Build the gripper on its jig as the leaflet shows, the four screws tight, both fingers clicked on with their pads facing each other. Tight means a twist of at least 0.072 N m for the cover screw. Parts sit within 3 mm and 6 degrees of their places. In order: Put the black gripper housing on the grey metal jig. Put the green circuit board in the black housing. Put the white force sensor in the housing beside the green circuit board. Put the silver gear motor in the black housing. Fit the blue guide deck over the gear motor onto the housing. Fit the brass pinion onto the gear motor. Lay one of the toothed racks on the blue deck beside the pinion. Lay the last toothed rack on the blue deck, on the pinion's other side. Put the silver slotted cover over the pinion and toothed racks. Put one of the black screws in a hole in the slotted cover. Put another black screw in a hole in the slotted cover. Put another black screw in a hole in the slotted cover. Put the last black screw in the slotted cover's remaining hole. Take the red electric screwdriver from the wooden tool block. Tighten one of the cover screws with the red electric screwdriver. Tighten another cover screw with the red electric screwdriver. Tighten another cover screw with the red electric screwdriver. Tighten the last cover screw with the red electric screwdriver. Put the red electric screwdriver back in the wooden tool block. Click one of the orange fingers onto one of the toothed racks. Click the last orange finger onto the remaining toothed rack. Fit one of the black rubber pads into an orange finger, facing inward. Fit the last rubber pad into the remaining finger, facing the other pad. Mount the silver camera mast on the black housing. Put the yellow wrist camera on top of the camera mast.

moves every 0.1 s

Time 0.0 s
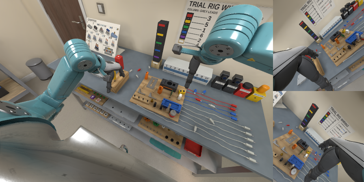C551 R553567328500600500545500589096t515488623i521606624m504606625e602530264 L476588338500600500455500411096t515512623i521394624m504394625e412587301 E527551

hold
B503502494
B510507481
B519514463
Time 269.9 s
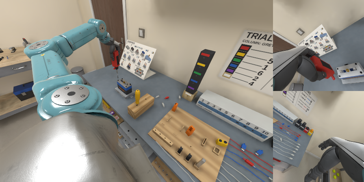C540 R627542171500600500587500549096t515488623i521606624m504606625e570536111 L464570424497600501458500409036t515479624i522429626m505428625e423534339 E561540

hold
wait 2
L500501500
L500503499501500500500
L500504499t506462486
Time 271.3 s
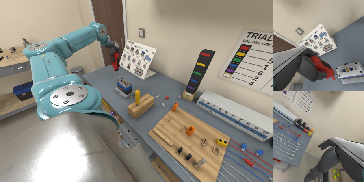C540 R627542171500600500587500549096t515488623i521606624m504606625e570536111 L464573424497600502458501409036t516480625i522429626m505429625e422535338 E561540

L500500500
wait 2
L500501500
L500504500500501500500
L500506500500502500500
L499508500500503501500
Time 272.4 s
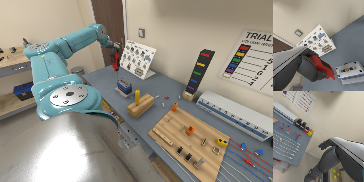C540 R627542171500600500587500549096t515488623i521606624m504606625e570536112 L464574425498600503454501411036t516480624i522429626m505429625e422535339 E561540

hold
L499510501499502501500
L499510501499502501500
L499510501499503501500
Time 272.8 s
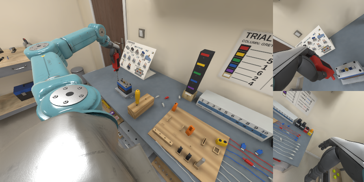C540 R627542171500600500587500549096t515488623i521606624m504606625e570536112 L464574425498600503451501413036t516480624i522429626m505429625e422535339 E561540

L499509501499503501500
L499510501499502501500
L499510501499502501500
L499510501499502501500
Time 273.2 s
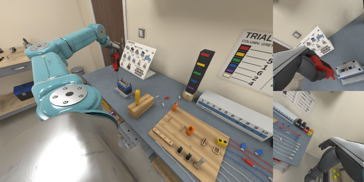C540 R627542171500600500587500549096t515488623i521606624m504606625e570536112 L464574425498600503448501414036t516480624i522429626m505429625e423535339 E561540

L499510501499503501500
hold
L499509501499502501500
L499510501499503501500
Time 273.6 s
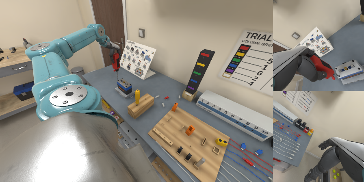C540 R627542171500600500587500549096t515488623i521606624m504606625e570536112 L464574425497600503446501416036t516480624i522429626m505429625e423536339 E561540

hold
L499510501499502501500
L499510501499503501500
hold
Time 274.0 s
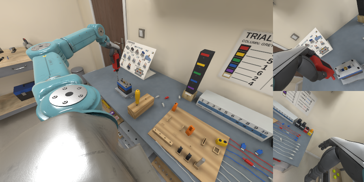C540 R627542171500600500587500549096t515488623i521606624m504606625e570536112 L464575425497600503443501418036t516480624i522429626m505429625e423536340 E561540

L498510501499502501500
L499510501499502501500
L499509501499503501500
L499510501
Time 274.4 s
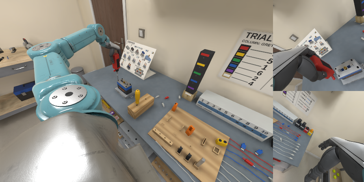C540 R627542171500600500587500549096t515488623i521606624m504606625e570536112 L464575425497600503441501419036t517480624i522429626m505429625e424536340 E561540

L498509501500502500500
L499509500499503501500
L500500502500500500500t497462486i499526491m500510497
Lt493463486m500508498
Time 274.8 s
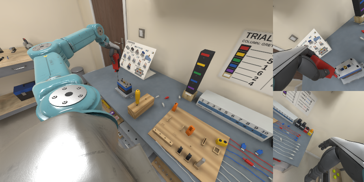C540 R627542171500600500587500549096t515488623i521606624m504606625e570536112 L463575425497600503440500420033t529479624i520429625m504434624e424536340 E561540

L502501501t488463487m501506499
Lt483463487m501504499
Lt481463487
L503501499499502500500t479465488i503524493
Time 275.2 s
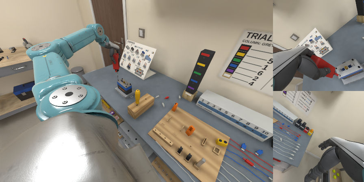C540 R627542171500600500587500549096t515488623i521606624m504606625e570536112 L463575425498600503442501419031t533478623i518429625m504435624e423536339 E561540

L503501499499495500500t476471490i503520494m501501499
L503501500500488500500t477475493i503518496m501500500
L503501501500484500500t479478494i503516496
L502501501500483500500t482480495i503515497
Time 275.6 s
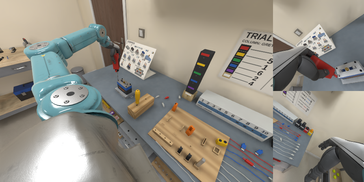C540 R627542171500600500587500549096t515488623i521606624m504606625e570536112 L463575425497600502454501411034t526479624i519428626m505432625e423535339 E561540

L502501502500482500500t484481495i502514497m500502499
L501500502500482500500t487482495i501513497
L501500502500483500500t489482496
L501499501500485500500t492483496
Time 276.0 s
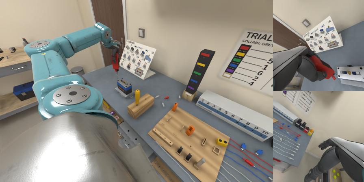C540 R627542171500600500587500549096t515488623i521606624m504606625e570536112 L464575425497600501484501401037t515480624i521428626m505429626e423534339 E561540

L501498501500489500500i501512498
L500497500500492500500t496484497i500511498
L500496500500495500500
L500495500t499484497i500509498
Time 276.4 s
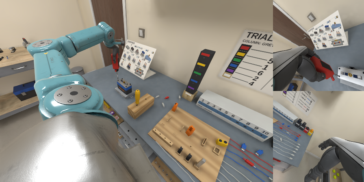C540 R627542171500600500587500549096t515488623i521606624m504606625e570535111 L464575425496600500497500400037t510481624i522430626m505428626e425533340 E561540

L500495499500499500500i500509498
Lt501484497
hold
hold
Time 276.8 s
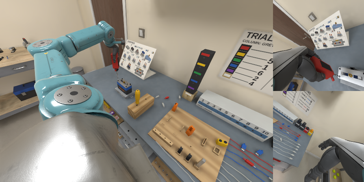C540 R627542171500600500587500549096t515488623i521606624m504606625e570536112 L464573425497600500499500400037t510481624i522430626m505428626e425533340 E561540

L502491499t503484497m500507498
L505482498500501501500t506475494i499514496m500510497
L514480492500506500500t507463488i499522493m500514496
L524485486500512500500t507461486i498523492m500514495
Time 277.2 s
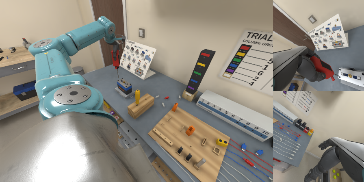C540 R627542171500600500587500549096t515488623i521606624m504606625e570536111 L467568424496600501495500400036t512480624i522430626m505428626e426533341 E561540

L530492483500516500500t507461486i498524492m499515495
L532498482500517500500
L531501482499516500500
L529503483499515500500
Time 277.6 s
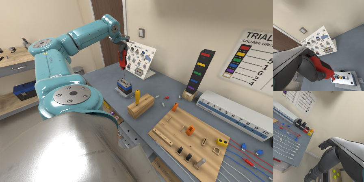C540 R627542171500600500587500549096t515488623i521606624m504606625e570536111 L478566418496600502474501403036t513480624i520430626m504429626e426533341 E561540

L524504486499512499500
L518505489500510499500
L512505493500506500500
L507505496
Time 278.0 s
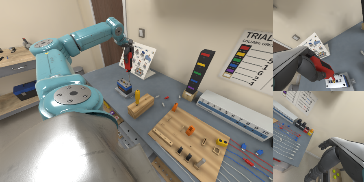C540 R627542171500600500587500549096t515488623i521606624m504606625e570536112 L488569412497600502458500409036t513480625i520429626m504429626e426533341 E561540

L503504498e501503501
Lt507461486e500503500
L500500500
hold
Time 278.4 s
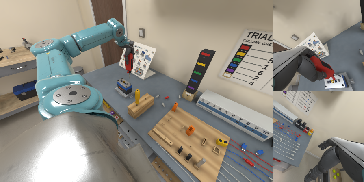C540 R626542171500600500587500549096t515488623i521606624m504606625e570535112 L489570412497600501458500409036t515480625i520429626m504429626e426534341 E561540

hold
hold
hold
L501501500501500500500
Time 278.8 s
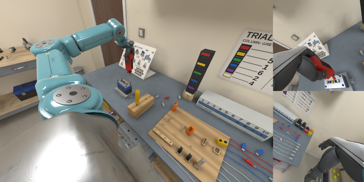C540 R626542171500600500587500549096t515488623i521606624m504606625e570535112 L489570412497600501458500409036t516480625i520429626m504430626e426534341 E561540

L501503500
L501504499501501501500
hold
L500501500
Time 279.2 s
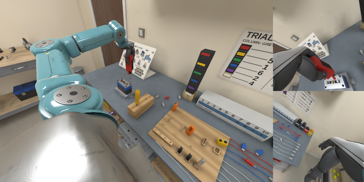C540 R626542171500600500587500549096t515488623i521606624m504606625e570535112 L489572412496600503457501410036t516480625i520429626m504430626e426534341 E561540

L499501500
L499502500t503461486m501513496
L500503500
hold
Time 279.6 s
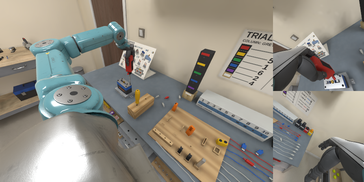C540 R626542171500600500587500549096t515488623i521606624m504606625e570535112 L489573412496600503457501410036t516480625i520429626m505430626e426534341 E561540

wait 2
L500501500
L500504500500501500500
L500506500500502500500
L499508500500502500500
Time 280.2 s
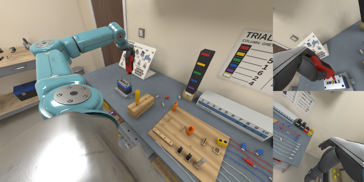C540 R626542171500600500587500549096t515488623i521606624m504606625e570535112 L489573412496600503457501410036t516480625i520429626m505430626e426534341 E561540

L499509500499502500500
L499509500499502501500
L499510501499502501500
L499510501499502501500
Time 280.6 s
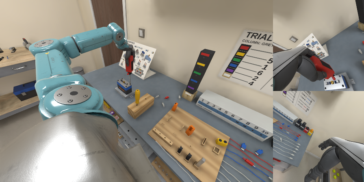C540 R627542171500600500587500549096t515488623i521606624m504606625e570535112 L489573412497600503454501411036t516480625i520429626m505430626e425534341 E561540

L499510501499503501500
hold
L499511500499502500500
L499511500499502501500
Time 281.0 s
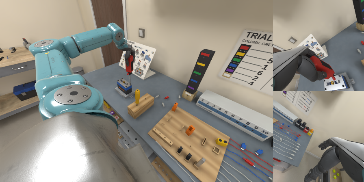C540 R626542171500600500587500549096t515488623i521606624m504606625e570535112 L489574412497600503451501413036t516480625i520429626m505430626e425533341 E561540

L499510500499503501500
L500510501499503501500
L499511501499502501500
L499511501499502501500
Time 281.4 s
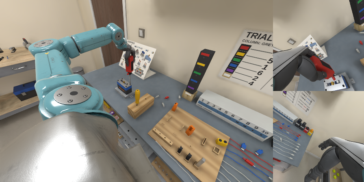C540 R626542171500600500587500549096t515488623i521606624m504606625e570535112 L489574412497600503448501414036t516480625i520429626m505430626e425534341 E561540

L499510501499502501500
L499510501499503501500
hold
L499510500499502501500
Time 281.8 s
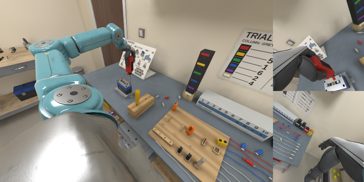C540 R626542171500600500587500549096t515488623i521606624m504606625e570535112 L489574412497600503445501416036t515480625i520429626m505430626e425534341 E561540

L499510500499502501500
L499511500499503500500
hold
L499511501499502501500
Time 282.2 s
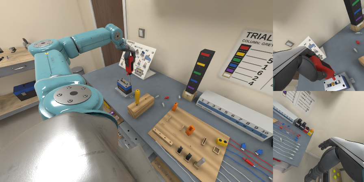C540 R626542171500600500587500549096t515488623i521606624m504606625e570535112 L489574412497600503443501418036t515480625i520429626m505430626e425534341 E561540

L499511501499503501500
L500510501499503501500
L499510501499502501500
L499511500499502501500
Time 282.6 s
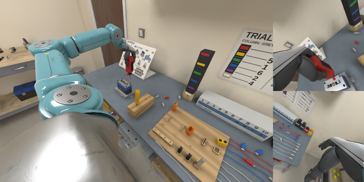C540 R626542171500600500587500549096t515488623i521606624m504606625e570535112 L489574412497600503440501420036t515480625i520429626m505430626e425534341 E561540

L499511500499502501500
L499510500499503501500
L499510501499503501500
L499511501
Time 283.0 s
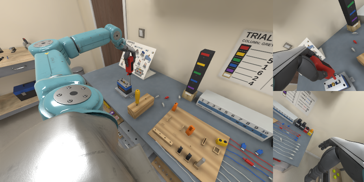C540 R626542171500600500587500549096t515488623i521606624m504606625e570535112 L489575412497600504438501422035t521480625i520429626m505431625e425534341 E561540

L500500502500500500500t497462486i501527491m500511496
Lt495462486i501526491
L502501500
hold
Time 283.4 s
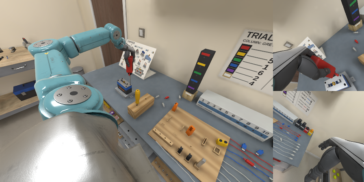C540 R626542171500600500587500549096t515488623i521606624m504606625e570535112 L488574413497600503440501420032t531478624i518429625m504435624e425533340 E561540

Lt487463487i502527491
hold
L502500500500497500500t484469491i503522494m501505498
L502500500500489500500t483473493i503519495m501504499
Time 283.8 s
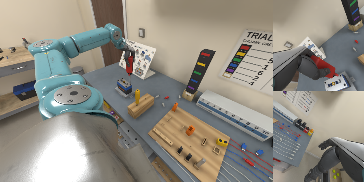C540 R626542171500600500587500549096t515488623i521606624m504606625e570535112 L488574412497600503440501420031t531478624i517429625m504435624e425533340 E561540

L502501500500484500500t482476494i503517496m501503499
L501501501500482500500t484478494i502516496m500503498
L500500501500481500500t487479495i502515497
L500500502500481500500t490480495i501514497m500504498
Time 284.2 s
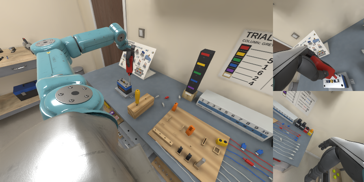C540 R626542171500600500587500549096t515488623i521606624m504606625e570535112 L489574412496600502465500406036t521480625i520428626m504431625e427533342 E561540

L500500502501482500500t493481496i501513497
L500499501501484500500t497482496i500512497
L500498500500487500500t501482496
L500497500500490500500t504482497i500511498
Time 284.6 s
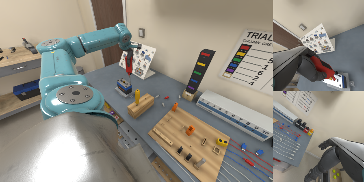C540 R626542171500600500587500549096t515488623i521606624m504606625e570535112 L489574413496600501489501401037t515481625i521429626m504429626e430534344 E561540

L500496500500493500500t505482497
L500496500500496500500t505482497
L500497500t504483496i499511497
L500498500
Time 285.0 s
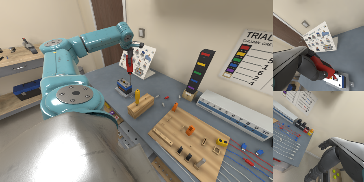C540 R626542171500600500587500549096t515488623i521606624m504606625e570535112 L489573413496600501496500400037t520481625i521428626m504430625e431534345 E561540

Lt502483496
hold
hold
L501493498t503473492i500518495m500509497
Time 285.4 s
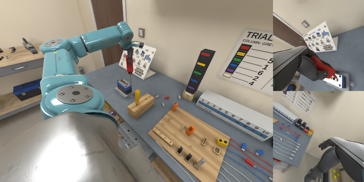C540 R626542171500600500587500549096t515488623i521606624m504606625e570535112 L489573413496600501496500400036t521481625i520428626m504431625e431534345 E561540

L502483497t504462487i500525492m500512496
L504479495500504500500t503461486i500526492m500513496
L506484492500510500500i499526491
L507490490500515500500i499527491
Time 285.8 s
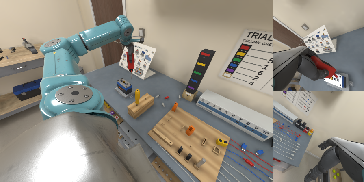C540 R626542171500600500587500549096t515488623i521606624m504606625e570535112 L490567411496600501491500400034t525479625i521429626m504432625e431534345 E561540

L507494490500518500500
L507497491500519500500
L507499491500519500500
L507500490500519500500
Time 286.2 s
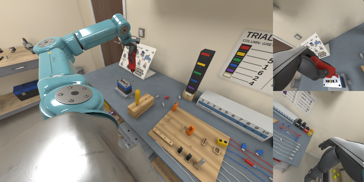C540 R626542171500600500587500549096t515488623i521606624m504606625e570535112 L493565407496600502466501406034t526479624i519429626m503433625e428533342 E561540

L507501490500519500500
L507501490500519500500e494503496
L507501491500519500500
L507502491500519500500
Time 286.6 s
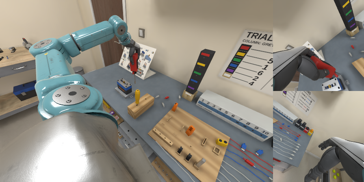C540 R627542171500600500587500549096t515488623i521606624m504606625e570535112 L497566403496600504438501421034t526479624i519429626m503433625e426534341 E561540

L507503491499518500500
L507502491499518500500
L507502491500519499500
L507502490500519499500
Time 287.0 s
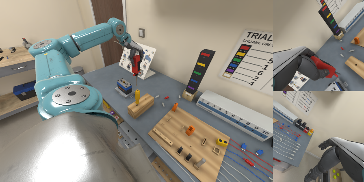C540 R627542171500600500587500549096t515488623i521606624m504606625e570535112 L500568399498600504419501441034t526479624i519429626m503433625e425534341 E561540

L506502490500519500500
L507502491500519500500t497462486i501526491
L507502491500519500500
L507502491500519500500
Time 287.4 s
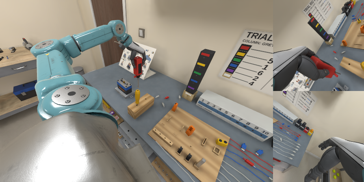C540 R627542171500600500587500549096t515488623i521606624m504606625e570535112 L503569395499600505406501466034t526479624i519429625m503433625e426534341 E561540

L507502490500519500500
L507502491500519500500
L507502491500519501500
L507502491500519500500
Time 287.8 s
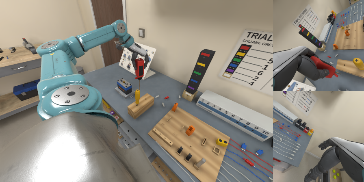C540 R627542171500600500587500549096t515488623i521606624m504606625e570535112 L506571392500600505400501494034t526479624i519429625m503433625e429535344 E561540

L507502490499519500500
L507502490499519500500
L507502491500518500500
L507503491500518500500
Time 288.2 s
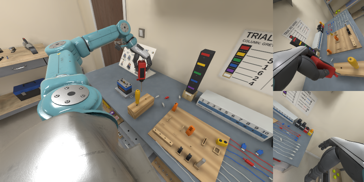C540 R627542171500600500587500549096t515488623i521606624m504606625e570535112 L508572388502600505402501518034t526479624i519429625m503433625e434536346 E561540

L507503491500519501500
L507502491500519501500
L507502491500519500500
L507503491500519500500
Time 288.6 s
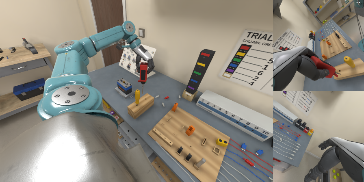C540 R627542171500600500587500549096t515488623i521606624m504606625e570535112 L512573384503600504412501547034t526479624i519429625m503433625e440537350 E561540

L506503491500519500500t496462486m501511495
L507504491500519500500
L506505492500518500500
L505506493500515500500
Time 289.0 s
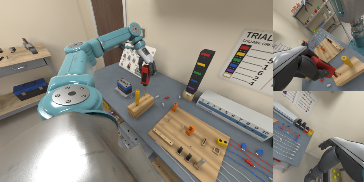C540 R627542171500600500587500549096t515488623i521606624m504606625e570535112 L514575381504600503426501568034t525479625i519429625m504432625e446538352 E561540

L504506495500509500500
L503505496500504501500
L501503498
hold
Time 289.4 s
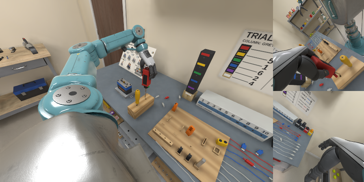C540 R627542171500600500587500549096t515488623i521606624m504606625e570535112 L516578379504600503435501576034t525479625i519429625m504432625e448539353 E561540

hold
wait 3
L500499500500501499500
L500500500500503499500
L501501500501504500500
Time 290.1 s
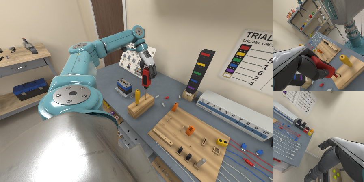C540 R627542171500600500587500549096t515488623i521606624m504606625e570535112 L516578379505600503436501577034t525479625i519429625m504432625e449539353 E561540

L501501500501505500500
L501501500501506499500
L501501500500506499500
L501502500500505500500
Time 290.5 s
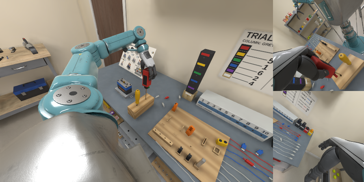C540 R627542171500600500587500549096t515488623i521606624m504606625e570535112 L516579379506600503443501582034t525479625i519429625m504432625e451540354 E561540

L500502500501505500500
L500501500501506500500
L501501500501506499500
L501501500501505499500
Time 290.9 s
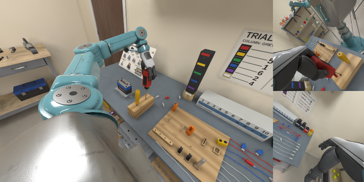C540 R627542171500600500587500549096t515488623i521606624m504606625e570535112 L516580379506600504449500586034t525479625i519429625m504432625e453540354 E561540

L500502500
hold
L500501500
L500502500
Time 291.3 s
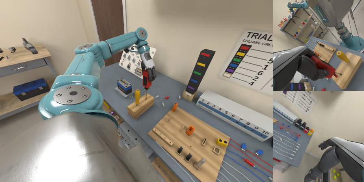C540 R627542171500600500587500549096t515488623i521606624m504606625e570535112 L517581379507600504451500587034t525479625i519429625m504432625e453541354 E561540

L500503500
L500502500
L499502500
hold
